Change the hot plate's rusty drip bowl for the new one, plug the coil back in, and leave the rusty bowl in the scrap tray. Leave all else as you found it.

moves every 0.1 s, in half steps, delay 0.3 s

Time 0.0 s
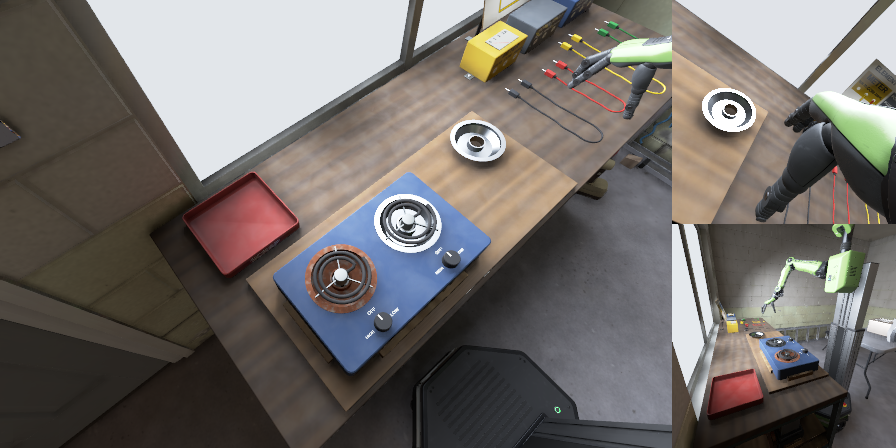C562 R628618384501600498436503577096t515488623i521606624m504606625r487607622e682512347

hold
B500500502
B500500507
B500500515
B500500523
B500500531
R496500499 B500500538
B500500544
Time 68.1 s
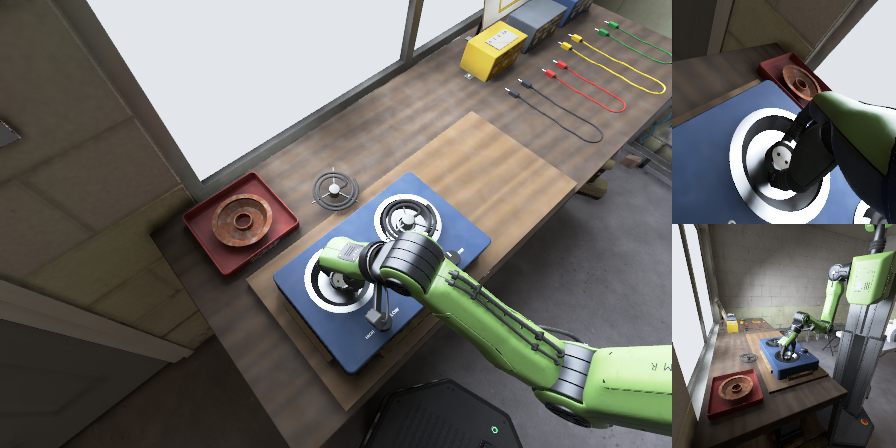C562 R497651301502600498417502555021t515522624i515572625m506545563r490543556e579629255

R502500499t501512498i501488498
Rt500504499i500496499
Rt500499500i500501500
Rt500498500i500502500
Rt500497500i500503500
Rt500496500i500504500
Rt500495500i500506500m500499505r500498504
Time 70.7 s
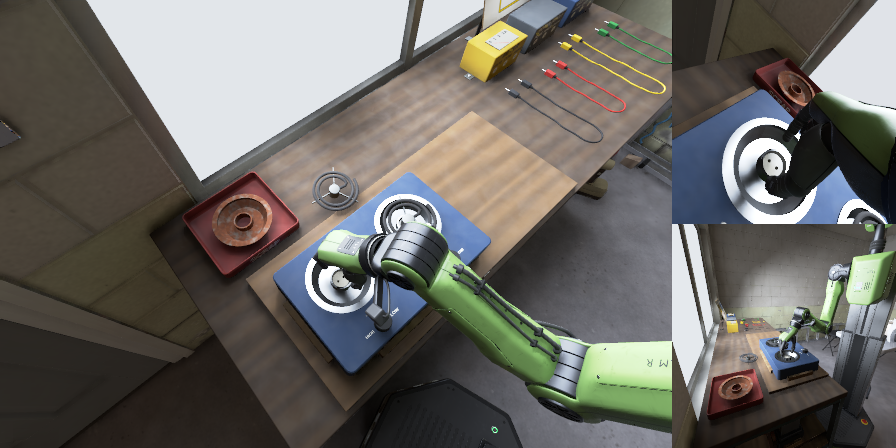C562 R497643302502600498417502556033t515514624i515580625m506544574r490540566e576628259

R500500569501522502500t500505500i500495500m500500499
R500502573502522501500t500501500m500499500
R499500578503522503500t500503500i500495500m500500501
R497498580506522505500m500500501
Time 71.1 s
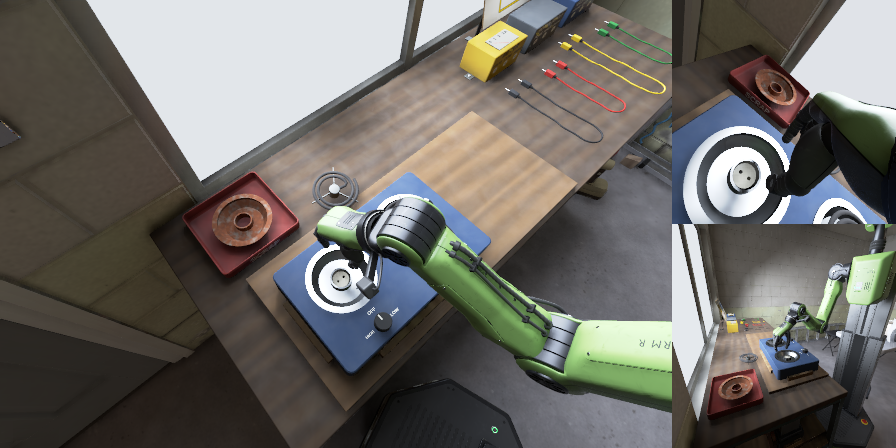C562 R497639313501600498426502567025t515518624i515575625m506544574r490540566e575626269

R499498580505520503500t500503500
R501502579505518503500t500501500i500499500
R503504577506516505500t500506500i500493499m500500499r500500499
R502504575506516505500t500502500i500499500m499500500r500500501
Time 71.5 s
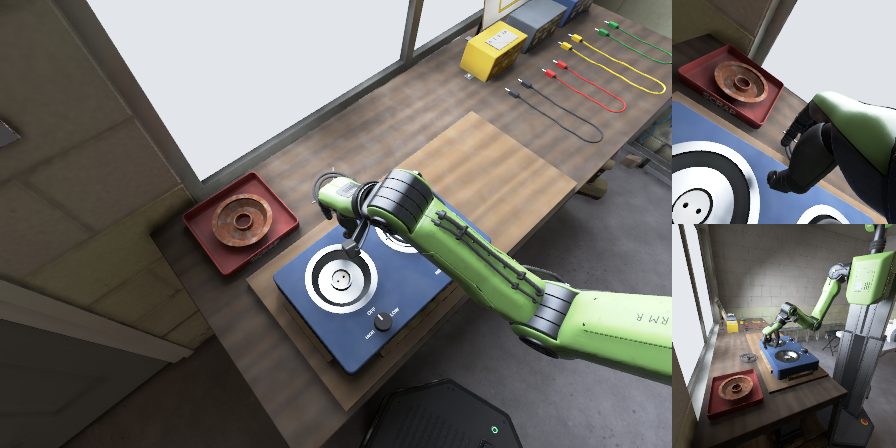C562 R496639327499600500436499577021t515521624i515571625m506543574r490540566e575623277

R499504571505514503500t500504499i500496499m500500499r500501500
R498506568505510503500t500499500i500503500m500500501r500500501
R499514559505508503500
R500524548505504503500
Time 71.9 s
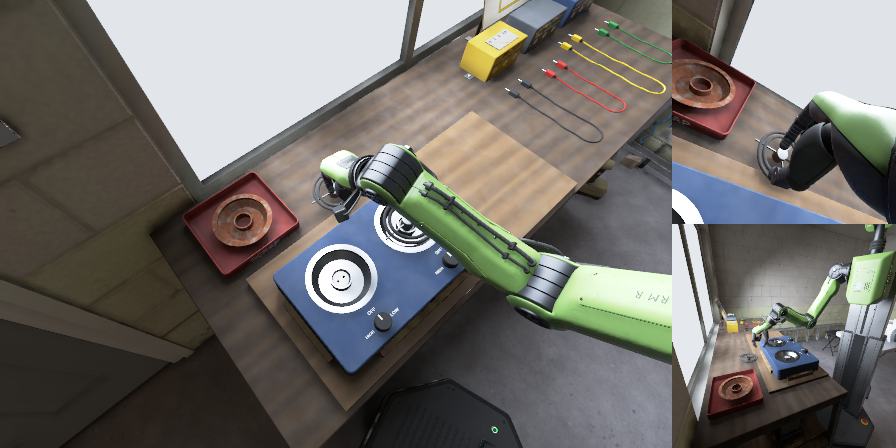C562 R496640343497600503446495584014t515525624i515566625m506543574r490540566e574619286

R500534534505500503500
R500538519505496503500
R499538509
R499534504502496501500
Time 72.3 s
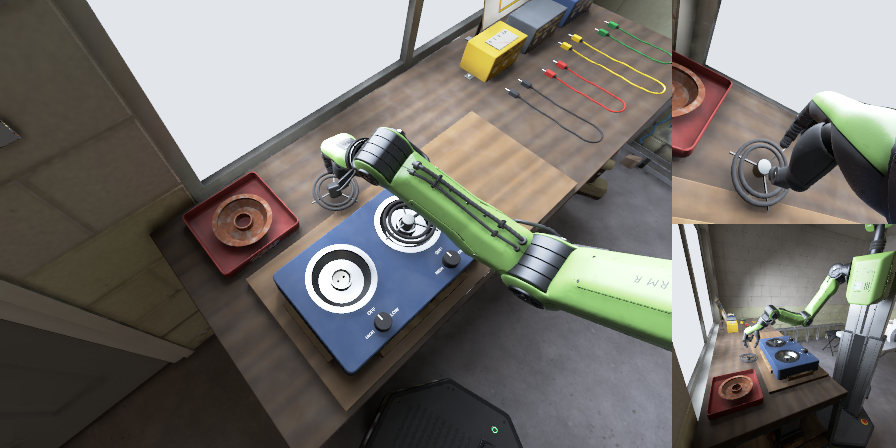C562 R495644357495600507451492587016t515524624i516569625m506543575r490540566e572616291

R499530502502496501500
R499526502
R498522501500498500500
R498514501
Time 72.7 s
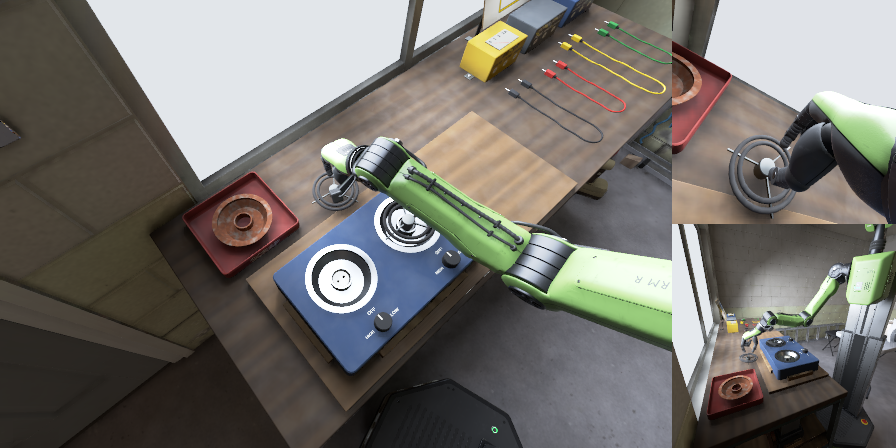C562 R495652359494599509448489585016t515524624i516569625m506543575r490540566e572617290

R500508500
R500504500
hold
hold
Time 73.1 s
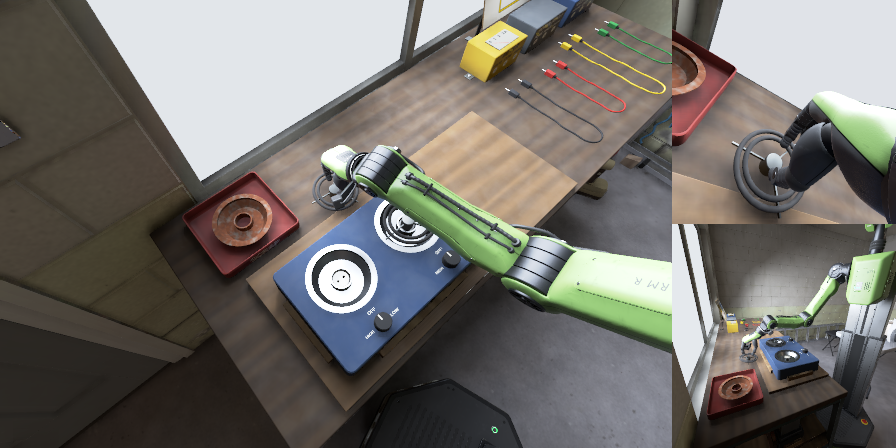C562 R494656359494599509447489584016t515524624i516569625m506543575r490540566e572617290

hold
R500502500
R500506500
R500508500500498500500
R500508500
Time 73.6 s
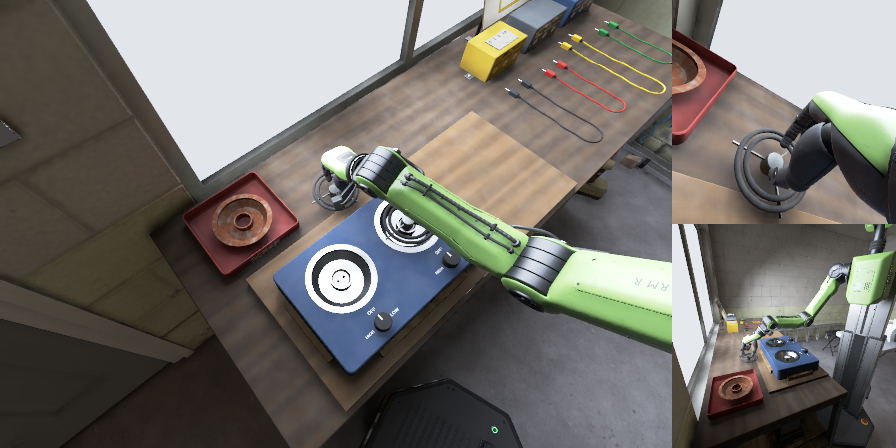C562 R494656359493599509447489584016t515524624i516569625m506543575r490540566e572617290

R500508500
R500508500
R500510500
R498510501
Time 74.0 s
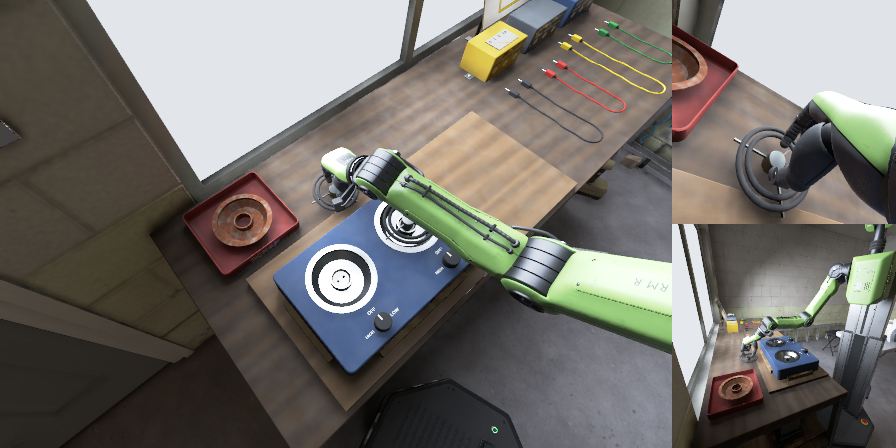C562 R494658359493599509447489584016t515524624i516569625m506543575r490540566e572617290

R498508501500498500500
R498506501
R500506500
R500506500
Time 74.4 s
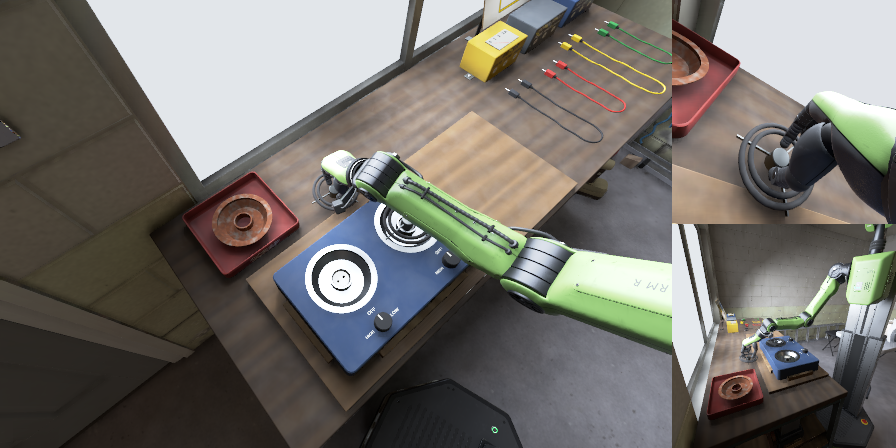C562 R494660359493599509446489584016t515524624i516569625m506543575r490540566e571617289

R500504500
R500504500
hold
R500500500
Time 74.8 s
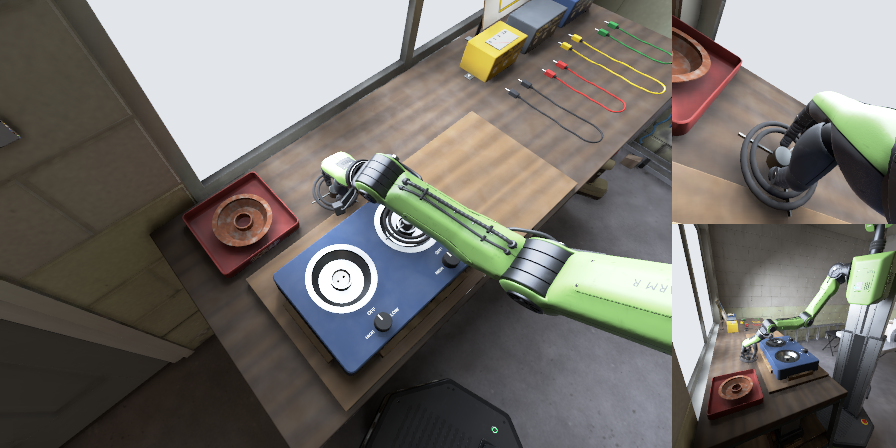C562 R494661359493599509446489583016t515524624i516569625m506543575r490540566e571617289

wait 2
Rt500504500i500497500
hold
Rt500504500i500497500
Rt500503500i500496500
Rt500503500i500501500
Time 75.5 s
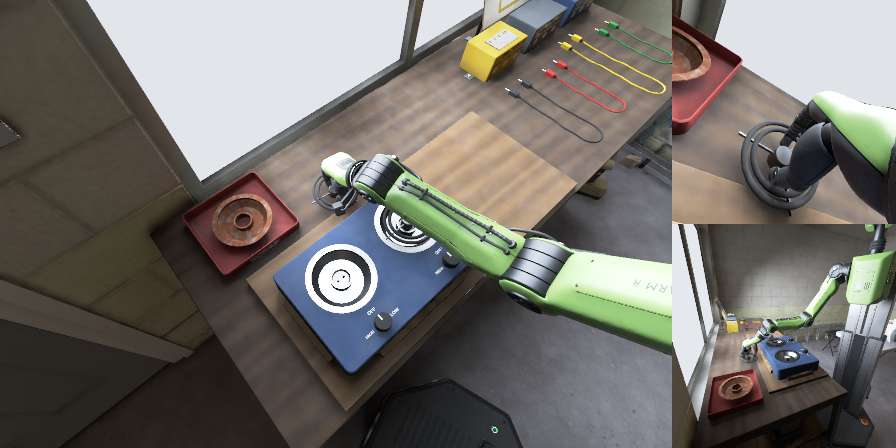C562 R494662359493599509446489583014t515526624i516568625m506543575r490540566e571617289

Rt500499500i500499500m500500499
Rt501509497i501490497m500500498r500500498
Rt501515496i502484496m500500497r500500497
Rt501511497i501488497m500500497r500500497
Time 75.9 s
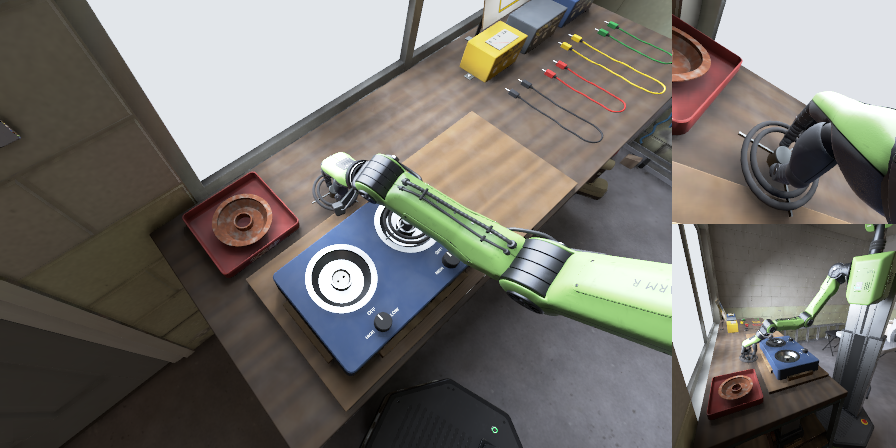C562 R494662359493599509446489583011t515529624i516567625m506543575r490540566e571617289

Rt500512497m500500497r500500497
Rt501512497i502488497m500500497r500500497
Ri502487496m500500497r500500497
Rt501513496m500500497r500500497
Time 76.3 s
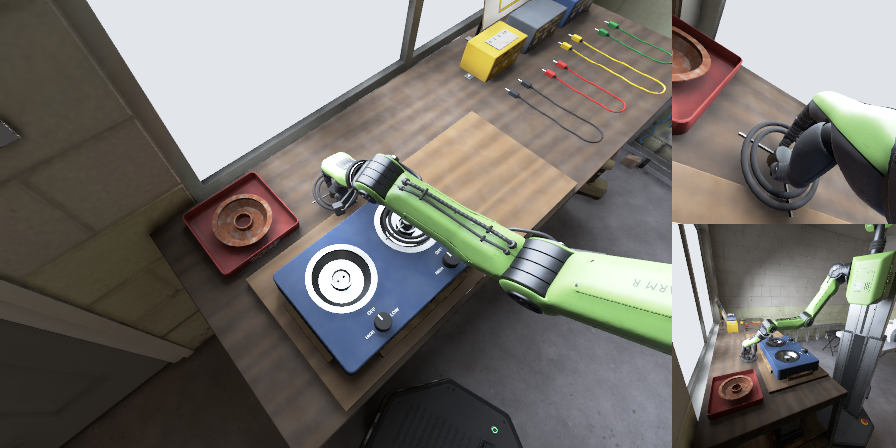C562 R494662359493599509446489583009t515530624i515565625m506544571r490540563e571617289

Rt501515496i501485496m500500497r500501497
Ri502485495m500500497r500501497
R500498500t501516495i502484495m500500497
R500496500t502517495i503483495m500500497r500501498
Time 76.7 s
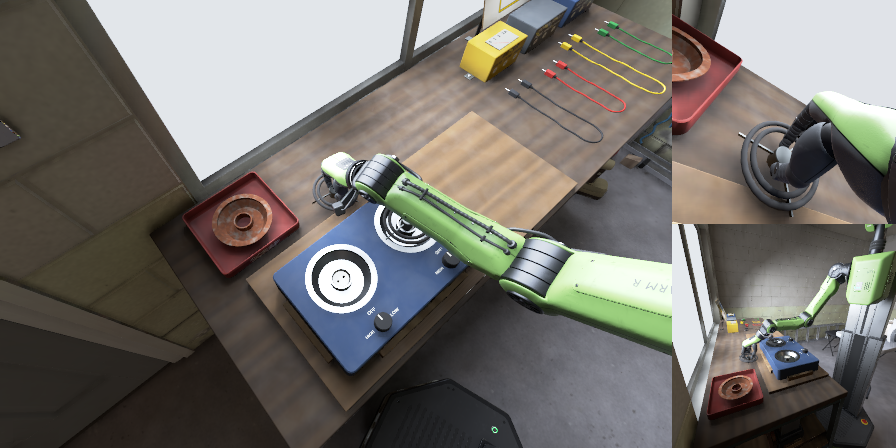C562 R494662359493599509446489583009t515530624i515565625m506544567r490540559e571617289

R500492500i503483494m500501498
R500488500t502518494i503482494r500501499
R500484500500502500500r500501500
R500480500t502519494
